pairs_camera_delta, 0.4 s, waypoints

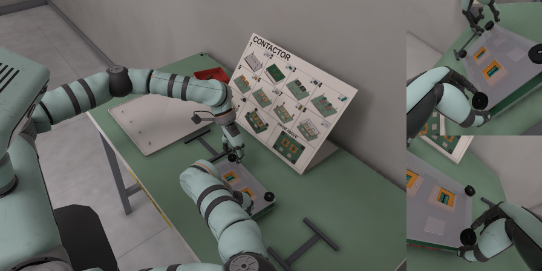R 89 208 825, 0 71 70, 99 -7 7, 23, tips 13 15 105, 13 64 105, 5 37 62. L 90 64 971, 0 71 70, -64 -54 54, 22, tips 12 -15 104, 13 -64 105, 6 -36 62. Base. Camera 1647, 0 -71 -70

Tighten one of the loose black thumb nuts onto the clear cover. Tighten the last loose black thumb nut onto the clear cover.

R: position x=-1 y=+1 z=+0 rotation rx=+0.4 ry=-27.9 rz=-27.6 thumb thumb_x=+0 thumb_y=-1 thumb_z=+0 index index_x=+0 index_y=+0 index_z=+0 middle middle_x=+0 middle_y=+0 middle_z=+0 | L: position x=+0 y=+0 z=-1 rotation rx=-0.4 ry=-27.5 rz=-27.5 grip=+1 thumb thumb_x=+0 thumb_y=+0 thumb_z=+0 index index_x=+0 index_y=+0 index_z=+0 middle middle_x=+0 middle_y=+0 middle_z=+0 | base forward=+0 left=+0 turn_left=+0.0
